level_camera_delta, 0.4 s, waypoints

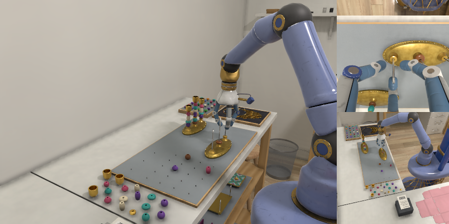R 237 415 1036, 0 100 0, -89 0 -46, 30, tips 0 -23 147, 20 12 147, -20 12 147. Base. Camera 1330, 0 33 94, 100 0 0

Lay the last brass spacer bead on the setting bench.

R500551500500500500501t500501500i500500500m500500500 B500500500
